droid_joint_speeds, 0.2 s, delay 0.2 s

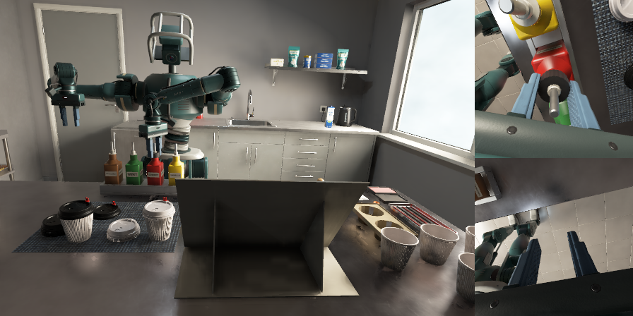R joints 115 95 -94 131 -77 107 38, 278 -379 262, 0 0 -100, 1 -100 0, 36. L joints 107 10 -108 104 103 -72 149, 368 -22 167, 0 0 -100, 86 -51 0, 35. Torso joints 508. Base. Camera 1460 233 467, -96 7 -27, 6 100 5

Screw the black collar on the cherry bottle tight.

[-0.01, 0.00, -0.01, 0.00, -0.01, -0.01, 0.00, 0.68, -0.15, 0.04, 0.14, -0.01, -0.13, -0.14, -2.02, 1.00, 0.003, 0.000, 0.000, 0.00]
